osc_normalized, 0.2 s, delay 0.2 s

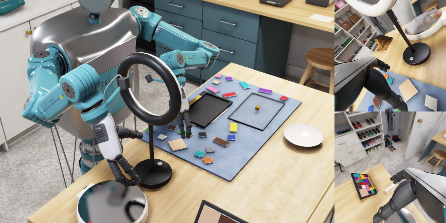R 631 -432 329, 25 61 -75, 50 -75 -44, 96, tips 15 -12 123, 21 106 124, 4 106 125. L 459 -21 103, 0 0 -100, -83 55 0, 96, tips 15 12 123, 21 -106 124, 4 -106 125. Base. Camera 1172 -1025 1010, -50 66 -57, 80 60 -1

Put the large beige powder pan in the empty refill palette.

[0.000, 0.000, 0.000, 0.000, 0.000, 0.000, -1.00, 0.000, 0.000, 0.000, 0.000, 0.000, 0.000, 0.000, 0.000, 0.000, 0.001, 0.000, -0.050, 0.000, 0.000, 0.000, -0.94, 0.000, -0.044, 0.006, 0.000, 0.044, 0.006, 0.000, 0.050, 0.000, 0.000, 0.000, 0.000]
